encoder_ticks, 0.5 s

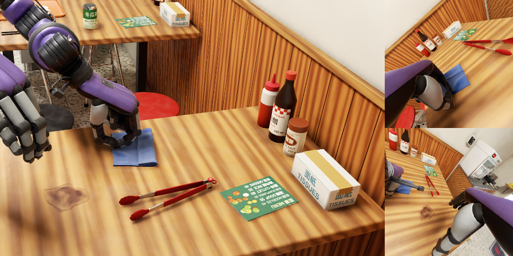R joints 65 24 -63 110 33 -99 66, 759 -87 217, 0 0 -100, 100 0 0, 168, tips 26 -18 216, 37 182 218, 7 183 219, -22 184 213, -49 181 180. L joints 43 20 -48 91 5 -97 75, 847 252 12, 1 0 -100, -81 -58 -1, 0, tips 23 -72 195, 32 -90 198, 12 -79 110, -18 -75 98, -39 -73 89. Torso joints 481. Camera 1494 -810 856, -30 80 -53, 91 40 8
2783,2318,1334,3299,2425,920,2800,168,26,-18,216,37,182,218,7,183,219,-22,184,213,-49,181,180,2539,2270,1506,3082,2100,945,2902,0,23,-72,195,32,-90,198,12,-79,110,-18,-75,98,-39,-73,89,481

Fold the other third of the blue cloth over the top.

2783,2318,1334,3299,2424,921,2800,168,26,-18,216,37,182,218,7,183,219,-22,184,213,-49,181,180,2537,2269,1506,3081,2102,944,2901,0,32,-89,186,36,-72,188,12,-78,110,-18,-75,98,-38,-74,89,481
